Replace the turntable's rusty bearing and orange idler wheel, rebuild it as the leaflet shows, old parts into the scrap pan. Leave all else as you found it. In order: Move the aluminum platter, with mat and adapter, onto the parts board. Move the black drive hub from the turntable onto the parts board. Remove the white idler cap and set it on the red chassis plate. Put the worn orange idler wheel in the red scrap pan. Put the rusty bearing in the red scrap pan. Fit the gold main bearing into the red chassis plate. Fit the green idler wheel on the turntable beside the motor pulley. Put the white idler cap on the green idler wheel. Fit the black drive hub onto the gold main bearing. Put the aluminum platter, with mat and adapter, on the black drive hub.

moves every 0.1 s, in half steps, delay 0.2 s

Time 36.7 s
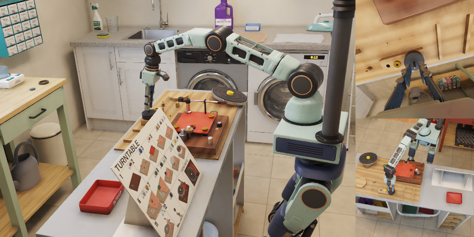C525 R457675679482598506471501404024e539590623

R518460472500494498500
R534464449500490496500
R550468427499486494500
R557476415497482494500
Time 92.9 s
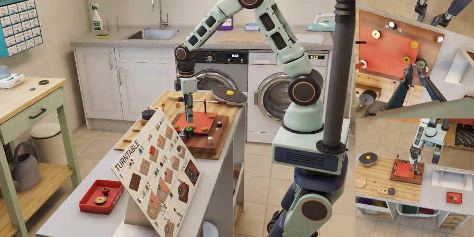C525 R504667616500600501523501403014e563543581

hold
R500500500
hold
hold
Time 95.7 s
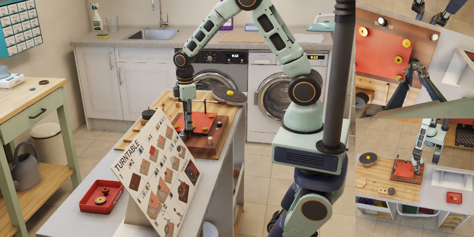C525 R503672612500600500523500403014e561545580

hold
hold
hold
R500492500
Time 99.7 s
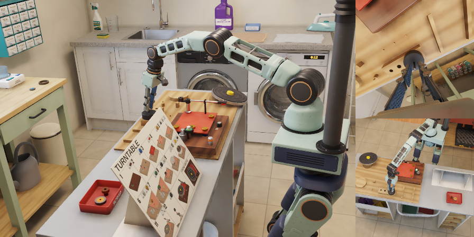C525 R457677679477596515448500415014e536590610

hold
hold
hold
hold
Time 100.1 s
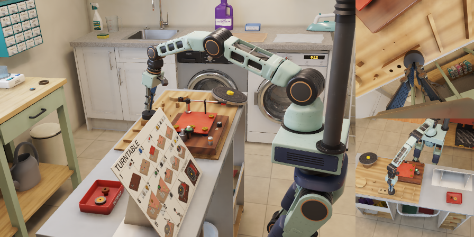C525 R457677679477596515448500415006e536590610

R500490500
R500480500
R500464500
R502454498
R513452487
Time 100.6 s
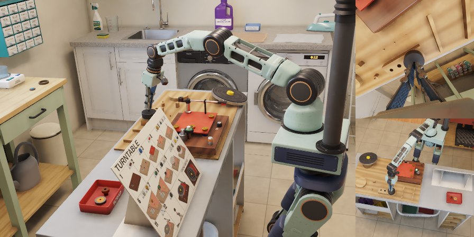C525 R457674679477596515448500415006e537589610

R528458470
R546462450
R561466435
R568472428
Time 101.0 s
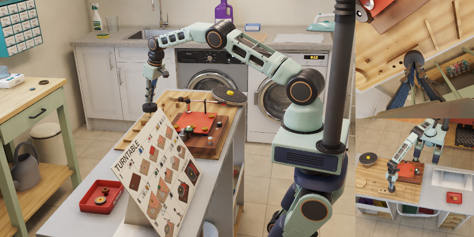C525 R461664674476596515448500415006e541574604

R570478428
R570484426e545428444
R568486428
R568488428
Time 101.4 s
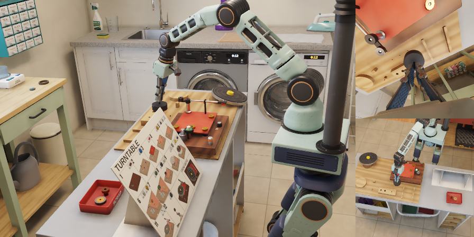C525 R474659661476596515448500415006e549558595

R570488428
R570490426
R570492426
R568498430
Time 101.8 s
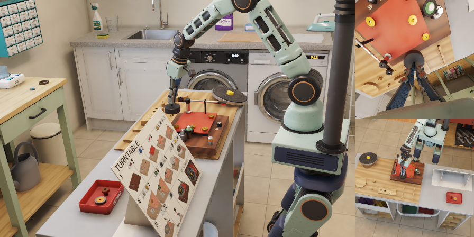C525 R491656643476596515447500415006e565542581

R563502436
R548506450
R531508467
R515508485
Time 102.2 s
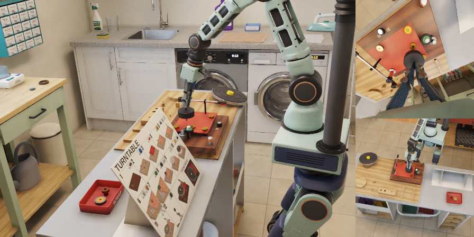C525 R505656628476596515447500415006e577536573

hold
hold
hold
hold
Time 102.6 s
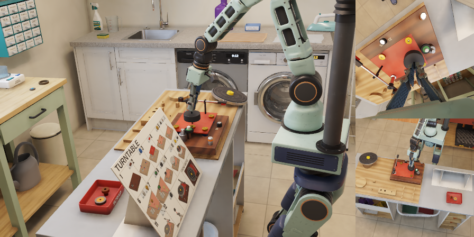C525 R508658625477596514447500415006e578535573

R498502500
R496504500498500498500
R496506500
R500510500
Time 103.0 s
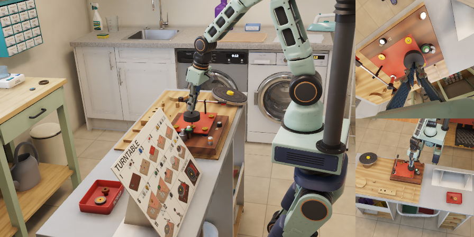C525 R508658625477596514447500415006e577535573

R502510500
R502510500
R500510500
R500508500
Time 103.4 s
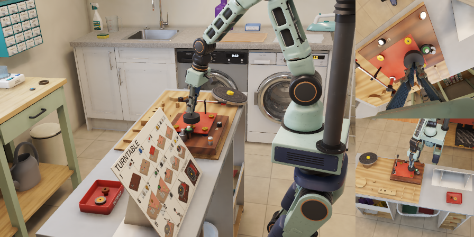C525 R507660625477597513447499415006e575536574

R500508500
R500510500
R500510500
R500508498
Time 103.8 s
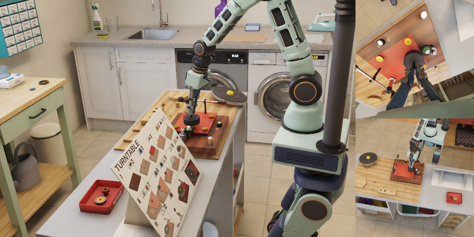C525 R507662625477597513447499415006e574537574

R500508498
R500510500
R500510500
R500508500
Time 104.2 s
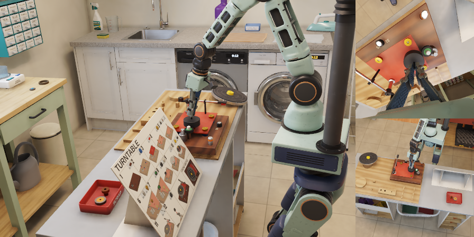C525 R507665625478597513447500415006e573537575

hold
hold
R500502500500500500516
hold
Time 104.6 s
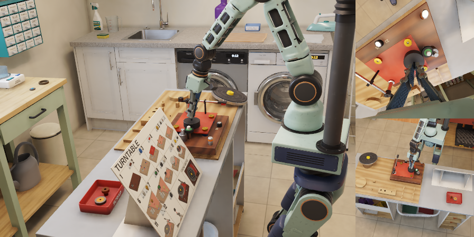C525 R507666625477596513447499415006e572538576

hold
hold
hold
R500492500
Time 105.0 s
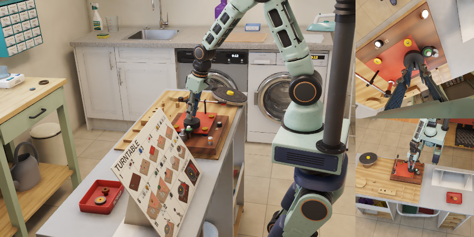C525 R507666625477597513447499415022e572538576

R500480500
R500466500
R502458502
R511454515499502506500
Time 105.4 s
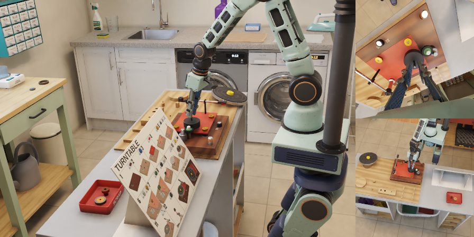C525 R508662625477596513447499415022e574537574

R527454532495506510506
R548460550489510517500
R562470565488512521500
R569482574486514525500
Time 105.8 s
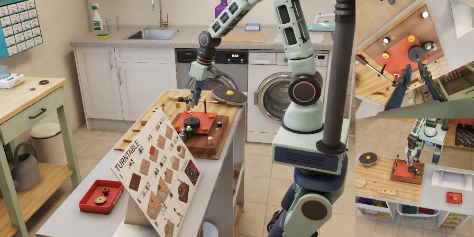C525 R514652631470595511444492417028e584534574

R569492574484516525500
R567498577484516527500
R565502575486516529500
R562506573486516529500e495520561
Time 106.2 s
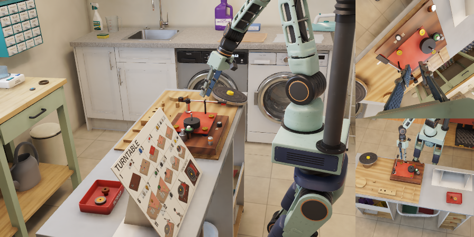C525 R527650646455589505439474425028e589533579

R560510569484516527500e494526571
R558514567484516527500
R558516565484518527500
R556520564486518529500
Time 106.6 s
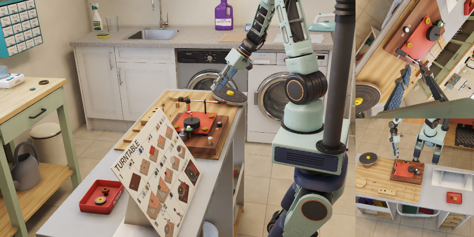C525 R541651661437578502439452437028e589538593

R553522562486516529500
R553524562484516529500
R554526564484518529500
R551528562486518527500
